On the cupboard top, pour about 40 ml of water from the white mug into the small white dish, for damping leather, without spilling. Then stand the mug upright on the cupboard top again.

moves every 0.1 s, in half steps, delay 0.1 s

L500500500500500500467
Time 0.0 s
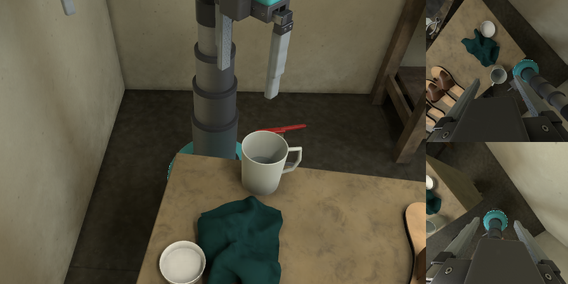C546 R433577411500600501432500573080e409528473 L513581358500600500432500573080e572539385

L508506503500504502500
L519514509497510508500
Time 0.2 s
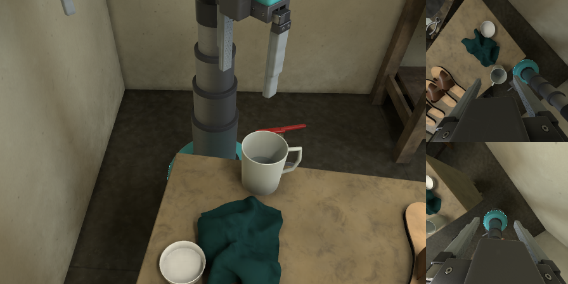C546 R433577411500600501432500573080e409528473 L513581358500600500433500574069e572539385

L530524516494516511500
L541532522491522515500
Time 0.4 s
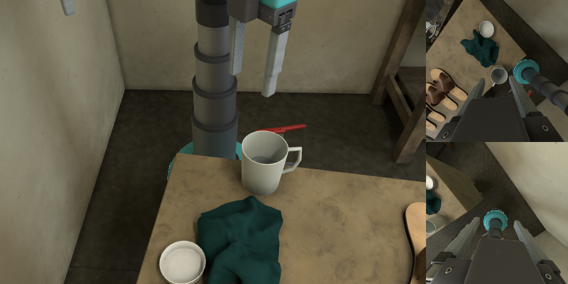C546 R433577411500600501432500573080e409528473 L516583360497600499436499577051e575542387

L546538525491526519500
L548538525491528519500e556572575
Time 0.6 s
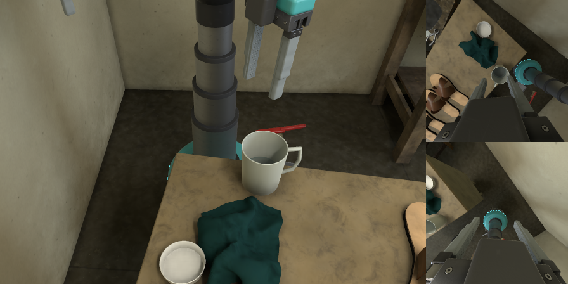C546 R433577411500600501432500573080e409528473 L521586362490599496444498583047e581550392

L550538525491528519500e552552585
L552538526491528517500e550542592
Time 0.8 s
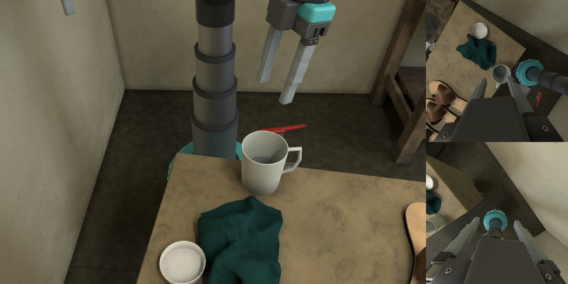C546 R433577411500600501432500573080e409528473 L526591365482598494453497588047e586559400

L550538527491526517500e544532595
L548536527491526517500
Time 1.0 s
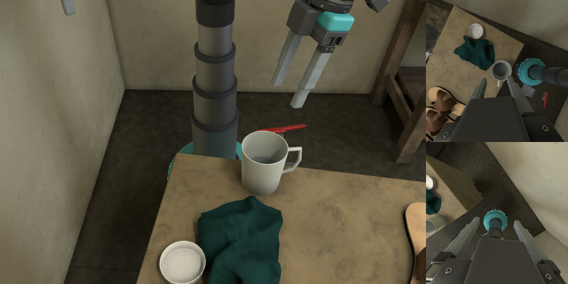C546 R433577411500600501432500573080e409528473 L531595368475596493463497593047e592563410

L544532524491526517500
L539530521493522515500
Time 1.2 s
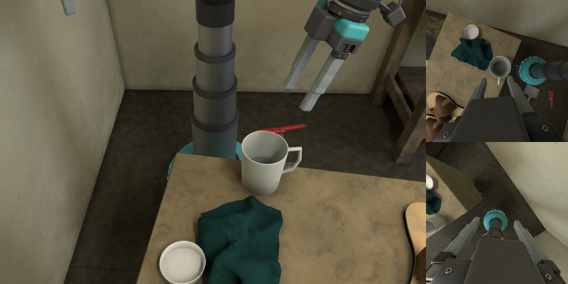C546 R433577411500600501432500573080e409529473 L537599371467594492472498596047e596567421

L529524517496516511500e508510554
L520518512497512508500e509496538
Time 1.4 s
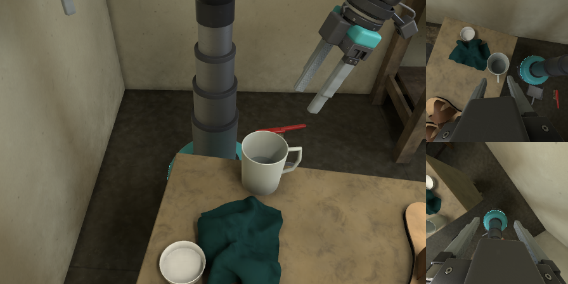C546 R433577411500600501432500573080e409529473 L541601373462592493479499598047e597571429

L513510506497508504500e506494521
L508504503500504502500
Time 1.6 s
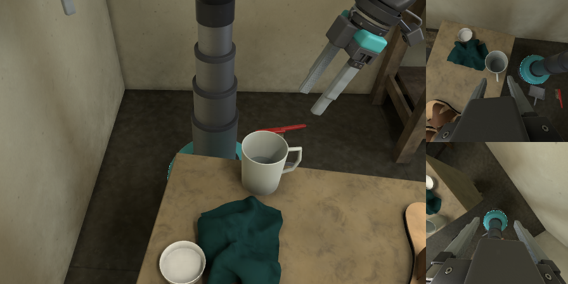C546 R433577411500600501432500573080e409528473 L542603374459591493483500599047e598571433

hold
hold
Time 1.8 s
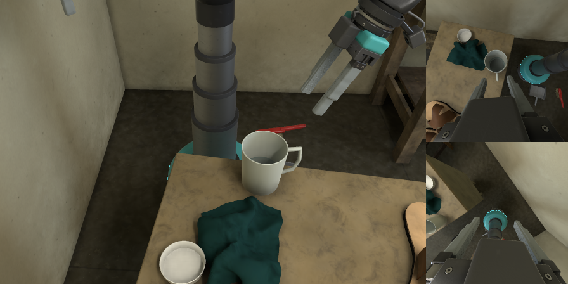C546 R433577411500600501432500573080e409528473 L543603374458591493484500599047e598570435

L500504500500500502500
L502520500499500508500
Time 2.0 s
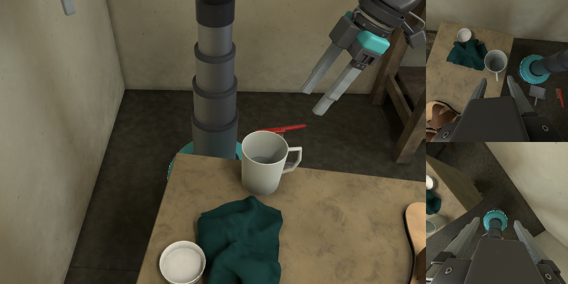C546 R433577411500600501432500573080e409528473 L543603374458591493484500599047e598570435

L504538501497500516500
L504556501495502526500e494524546
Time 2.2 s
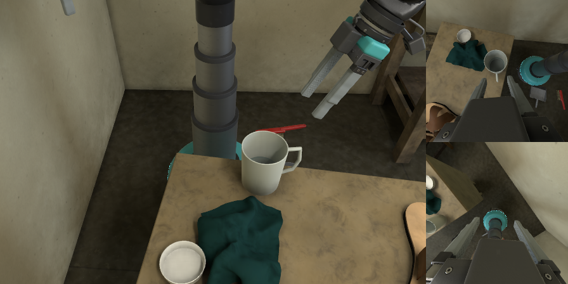C546 R433577411500600501432500573080e409528473 L543606374455589493484500599047e598572436

L502566498494502533500e498512546
L500564498494502535500e503496537
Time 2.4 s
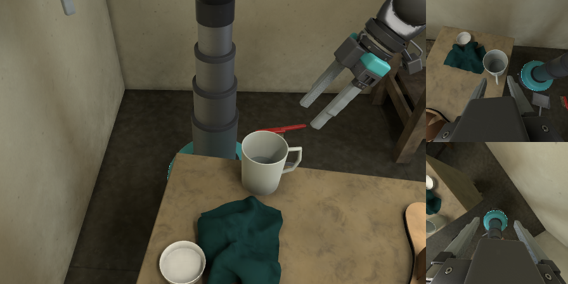C546 R433577411500600501432500573080e409528473 L544613374445583492485500599047e597574441

L496560497494500535500e504490521
L492554497494500535500e501498508
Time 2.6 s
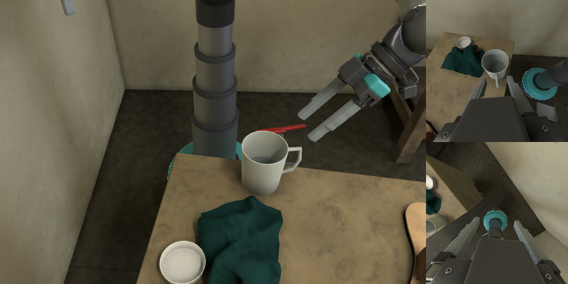C546 R433577411500600501432500573080e409529473 L544620374434574491486500599047e598574445

L492548499494500535500e494514501
L488540498494500531500e489526496
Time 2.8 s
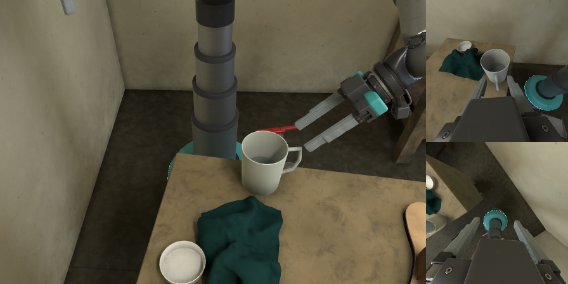C546 R433577411500600501432500573080e409528473 L543624373427567489485500599047e598574446

L486532498495500526500e487526494
L486526498497500516500e492514488
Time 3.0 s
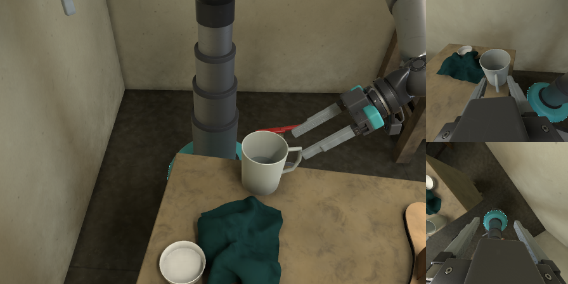C546 R433577411500600501432500573080e409529473 L542629373419557488485500599047e596577445

L486522498499500508500e499500486
L490514498e504494489
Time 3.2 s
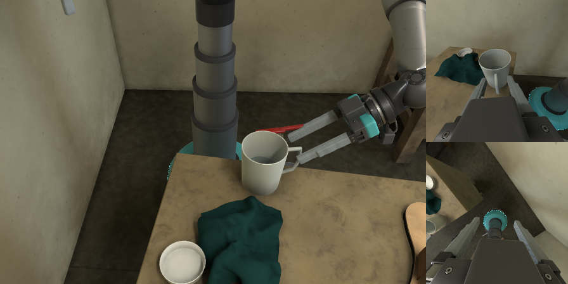C546 R433577411500600501432500573080e409528473 L540633373415551487485500599047e595579444

L496508499e505492493
L500502500498500500500e503494496
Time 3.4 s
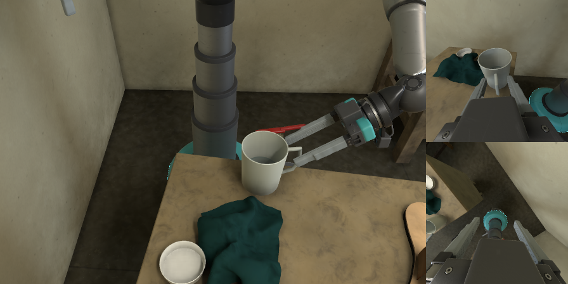C546 R433577411500600501432500573080e409528473 L539634373414550487485500599047e596578443

L500500500
L500500500500500500500
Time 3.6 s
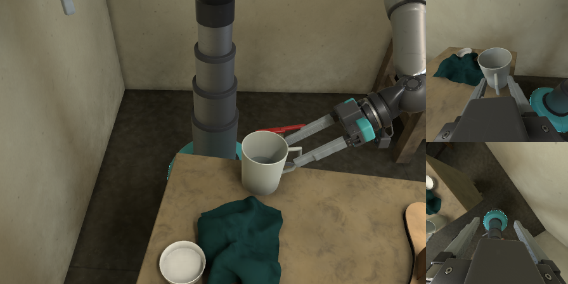C546 R433577411500600501432500573080e409528473 L539634373414550487485500599047e596577442

hold
L500500500500500500460
L498500500500502500460
